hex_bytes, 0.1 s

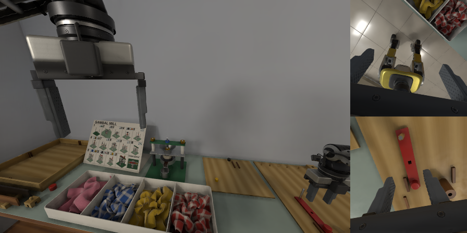R 569 450 344, 0 100 0, 99 0 -16, 48. L -118 73 186, 0 100 0, 96 0 29, 110. Base. Camera 1387, 0 30 95, 100 0 0

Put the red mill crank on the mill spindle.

80A8088C0800800800901800800800800800800000800800800
